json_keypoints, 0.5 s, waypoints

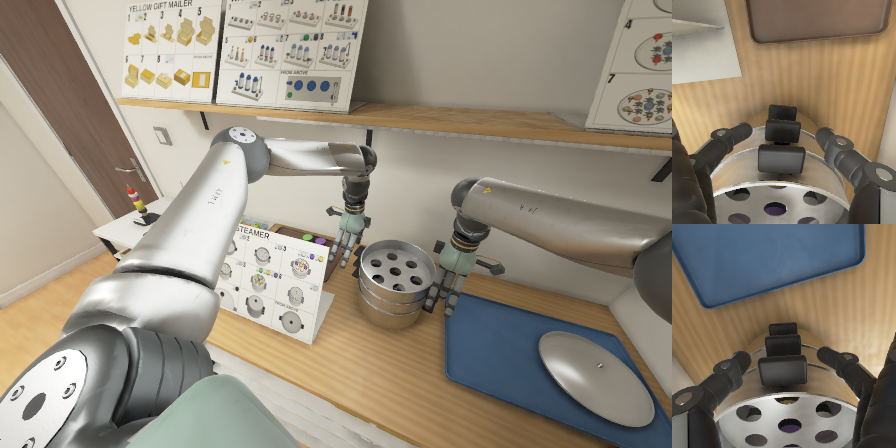R 636 44 181, 0 1 -100, -100 -5 0, 62, tips 0 -41 145, 23 100 132, 0 39 146, -23 100 132. L 624 341 179, 0 0 -100, 100 6 0, 59, tips 0 39 145, 23 -101 131, 0 -38 146, -23 -102 129. Base. Head 36 35. Camera 128 54 682, 66 47 -58, 58 -81 0
{"right": {"points": [636.8, 43.4, 300.9, 677.1, 46.0, 180.8, 595.6, 42.1, 181.0], "thumb": [0.0, -40.6, 145.1], "index": [23.0, 99.6, 131.9], "middle": [0.0, 38.7, 146.2], "ring": [-23.0, 99.6, 131.9]}, "left": {"points": [624.0, 340.9, 299.0, 663.6, 342.8, 179.1, 584.7, 338.3, 179.0], "thumb": [0.0, 39.1, 144.6], "index": [23.0, -100.9, 130.8], "middle": [0.0, -37.6, 146.4], "ring": [-23.0, -102.5, 129.3]}, "base": [0.0, 0.0, 0.000], "head": [0.621, 0.619]}

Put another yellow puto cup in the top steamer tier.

{"right": {"points": [618.4, -33.4, 321.2, 658.8, -30.7, 201.1, 577.3, -34.5, 201.3], "thumb": [0.0, -40.5, 145.2], "index": [23.0, 102.5, 129.0], "ring": [-23.0, 102.5, 129.0]}, "left": {"points": [642.8, 424.2, 260.0, 662.3, 435.7, 135.6, 594.1, 396.4, 146.7], "thumb": [0.0, 39.5, 144.7], "index": [23.0, -102.7, 129.1], "middle": [0.0, -37.7, 146.5], "ring": [-23.0, -102.4, 129.5]}, "head": [0.619, 0.619]}
